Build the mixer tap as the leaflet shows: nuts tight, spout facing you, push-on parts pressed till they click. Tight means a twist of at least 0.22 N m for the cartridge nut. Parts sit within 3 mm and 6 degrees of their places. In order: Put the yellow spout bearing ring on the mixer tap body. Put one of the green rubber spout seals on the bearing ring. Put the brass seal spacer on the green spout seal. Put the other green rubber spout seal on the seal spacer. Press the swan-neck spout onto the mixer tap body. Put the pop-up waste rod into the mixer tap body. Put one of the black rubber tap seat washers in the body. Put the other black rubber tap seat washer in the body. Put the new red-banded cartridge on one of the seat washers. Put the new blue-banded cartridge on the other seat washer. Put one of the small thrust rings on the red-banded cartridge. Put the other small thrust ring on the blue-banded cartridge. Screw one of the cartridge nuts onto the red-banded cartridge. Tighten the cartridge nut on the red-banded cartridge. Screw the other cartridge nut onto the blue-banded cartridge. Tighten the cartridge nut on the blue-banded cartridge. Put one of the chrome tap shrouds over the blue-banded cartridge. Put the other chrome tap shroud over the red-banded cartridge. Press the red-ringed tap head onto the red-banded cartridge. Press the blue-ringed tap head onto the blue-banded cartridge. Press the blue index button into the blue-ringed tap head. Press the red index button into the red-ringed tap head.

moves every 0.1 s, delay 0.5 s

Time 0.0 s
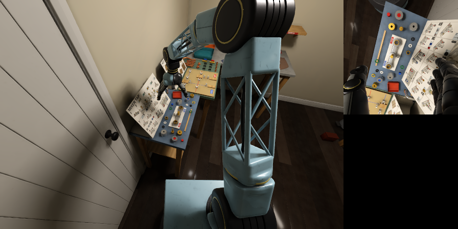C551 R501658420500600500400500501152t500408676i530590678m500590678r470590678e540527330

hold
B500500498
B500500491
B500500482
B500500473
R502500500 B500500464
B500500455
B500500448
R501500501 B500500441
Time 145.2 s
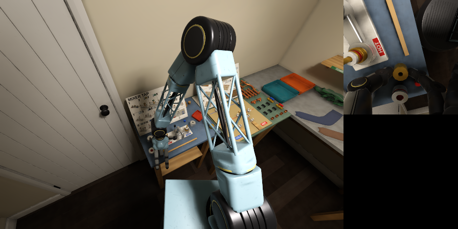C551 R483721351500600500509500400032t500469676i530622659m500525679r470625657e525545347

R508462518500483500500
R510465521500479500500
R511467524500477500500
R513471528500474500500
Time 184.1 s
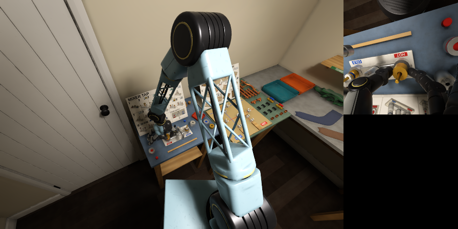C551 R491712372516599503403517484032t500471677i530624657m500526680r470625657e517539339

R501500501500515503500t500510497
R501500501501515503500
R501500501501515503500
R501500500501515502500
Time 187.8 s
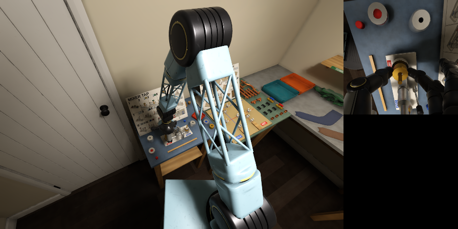C551 R491712372500600501474499597029t500471675i530596676m500524679r470594676e515536335

Rt500499500m500499500
Rm500501500
Rt500499500
R500499500t500499500
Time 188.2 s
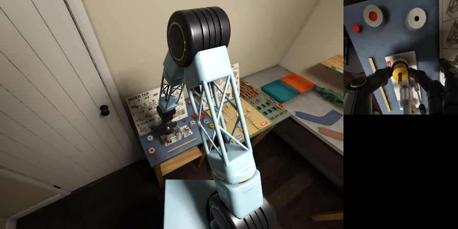C551 R492712372499600501477499597029t500471675i530596676m500524679r470594676e515536334

R500496500t500499500i500502499m500499499r500502499
R500485500t500494500i500505497m500504499r500506498
R503472501t500489500i500515491m500510498r500517491
R510463503500501500500t500491501i500517490r500520489
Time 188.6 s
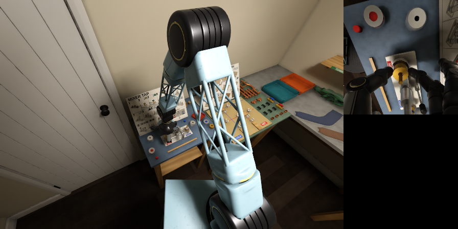C551 R492712372500600501478499598034t500470675i530596676m500527680r470594676e514536334

R519460506500503500500t500496501i500515491m500505500r500519488
R530460509499505500500i500511492m500501500r500513490
R541461512499506500500t500502500i500510492m500499500r500508493
R549469516499507500500i500508494r500504496
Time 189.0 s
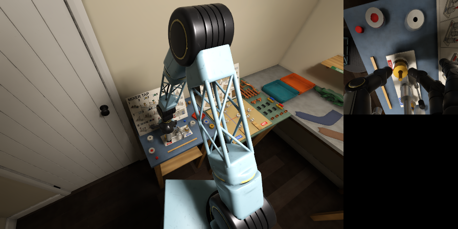C551 R492706372500600501478499598043t500465675i530602672m500531679r470602673e517532330

R554480519499506500500t500502500i500505496
R556497519500505499500
R556509517500505499500
R556518517500504500500i500504496
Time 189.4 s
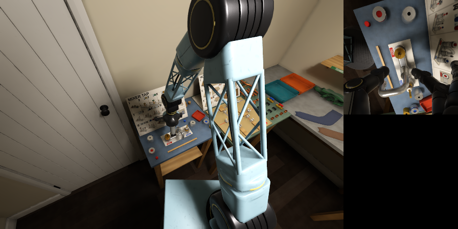C551 R503690376499600501485499599052t500461676i530619661m500536678r470619662e529522320

R558521521501504500500i500505496
R560523523502504500500
R560523522502504499500i500503497
R559523521502504499500
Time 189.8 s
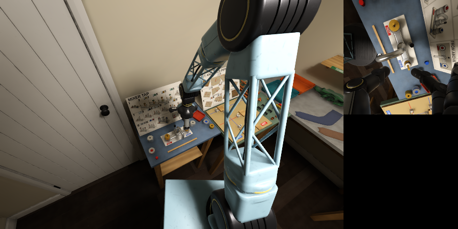C551 R526686383500600501493499600050t500462676i530621661m500535678r470620662e541520321

R556523521502504500500
R553523519503504500500
R548523516503503499500
R533522510502502499500
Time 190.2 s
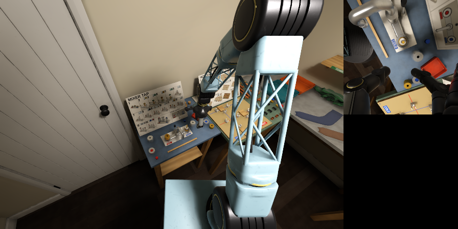C551 R554697394499600502499498600049t500463676i530625657m500535678r470620661e553527332

R517521505
R506513502
hold
hold
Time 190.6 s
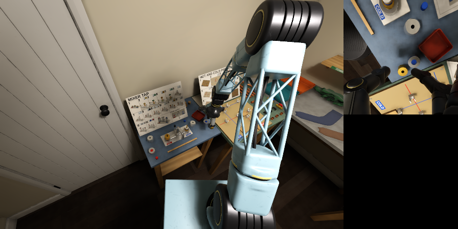C551 R573705400499600504503496600049t500463676i530625656m500535678r470620661e566535341

hold
R500509499
R500518499
R500522499
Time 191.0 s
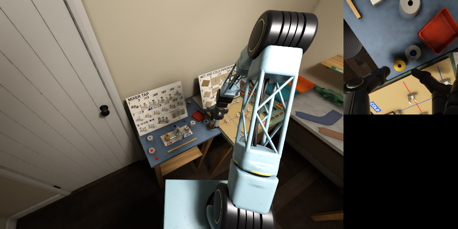C551 R577711402500600505504495600049t500463676i530625656m500535678r470620661e570540345

R500518499
R500514499
R500510500
hold
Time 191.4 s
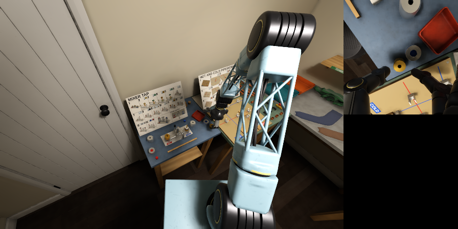C551 R577715402500600505504495600049t500463676i530625656m500535678r470620661e570542347

R500502500
R500500500
hold
Rt500509500m500492500r500503497
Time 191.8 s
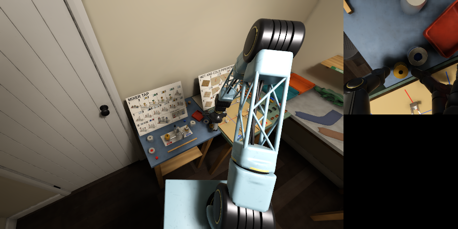C551 R577721401500600505504495600049t500463676i530625656m500535678r470620661e570546351

Rt500508500m500494501
Rt500510500m500493501
Rt500510499m500493500
Rt500510499m500492499
Rm500491499
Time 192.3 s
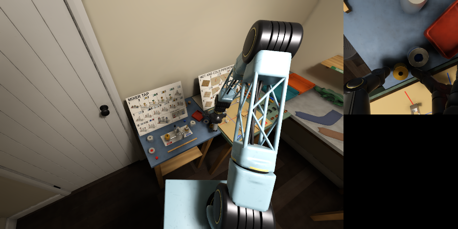C551 R577721401500600505504495600046t500464676i530625656m500534678r470619662e570547351

Rt500506499
Rt500504499
Rt500502498
Rt500500498
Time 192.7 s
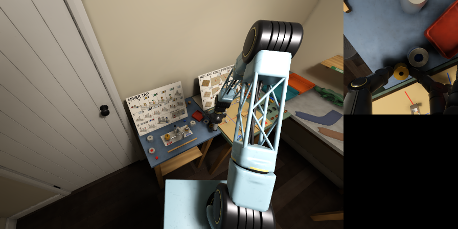C551 R577721401500600505504495600033t500473676i530625656m500529679r470618663e570547351

Rt500499497
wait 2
R498486499500499500500
R494471498500495500500
R479461494501484500500t500503502r500501499
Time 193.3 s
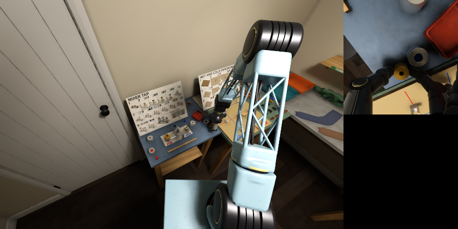C551 R577721402500600505504495600033t500470675i530625656m500527680r470618663e570547351

R464462490500473500500t500506503
R451465489500466500500t500507503
R445469489500462500500t500508502
R440474488500461500500t500510500
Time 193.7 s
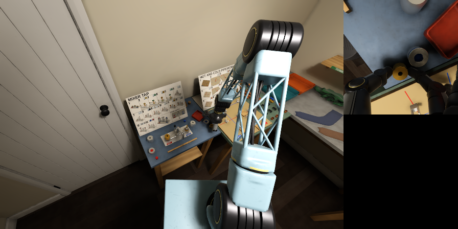C551 R577718401500600505503495600033t500469674i530625656m500525680r470618663e570543347

R438480488499461500500t500510496
R440489488499462501500
R446497490499465501500
R461505494499474501500
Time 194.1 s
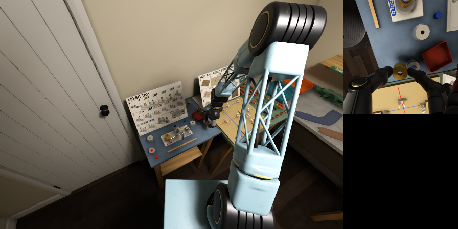C551 R561703397498600506464494593033t500470678i530625656m500526680r470615665e565531336

R475511497500483501500
R489515498500492501500
R498514498
R501508498
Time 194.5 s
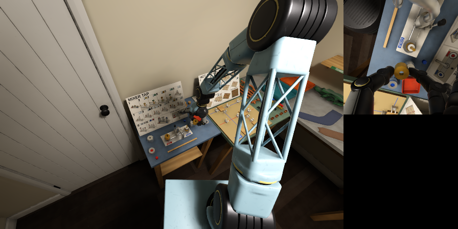C551 R537696392495600504420494560032t500474677i530625656m500529680r470615665e560528333

hold
hold
hold
R501501501
